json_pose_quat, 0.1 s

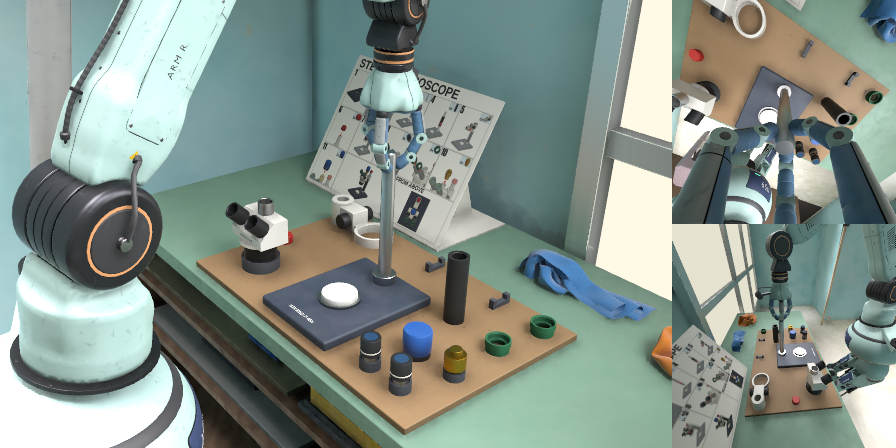R 409 280 244, -1 0 -100, 38 -92 0, 15, tips 0 -16 144, 16 5 145, -11 9 144. Base. Camera 40 -801 701, 23 87 -44, 97 -25 1
{"arm": {"position": [0.409, 0.280, 0.244], "rotation": [0.002, 0.981, 0.195, -0.004], "gripper": 0.015, "thumb": [0.000, -0.016, 0.144], "index": [0.016, 0.005, 0.145], "middle": [-0.011, 0.009, 0.144]}, "base": [0.000, 0.000, 0.000]}

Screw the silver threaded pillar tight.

{"arm": {"position": [0.411, 0.280, 0.246], "rotation": [0.000, 0.981, 0.195, 0.002], "gripper": 0.001, "thumb": [0.000, -0.010, 0.141], "index": [0.006, 0.002, 0.140], "middle": [-0.004, 0.004, 0.140]}}
